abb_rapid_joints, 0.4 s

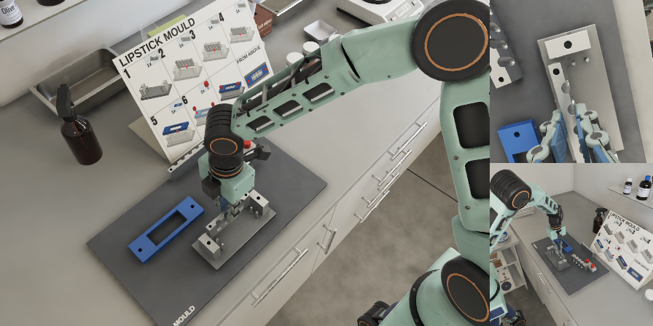R joints 17 35 44 110 -34 47 -48, 471 143 989, 2 0 -100, -100 -7 -2, 12. Torso joints 425. Base. Camera 118 411 1785, 43 -39 -81, -67 -75 0
MoveAbsJ [16.7,35.0,44.5,110.2,-34.1,47.2,-48.0], vmax, fine, tool0;
g_MoveTo 12.2;
Set_torso [425.5];
Set_base [0.0,0.0,0.0];

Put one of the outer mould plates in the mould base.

MoveAbsJ [16.4,35.3,44.1,110.4,-34.4,46.8,-47.8], vmax, fine, tool0;
g_MoveTo 0.0;
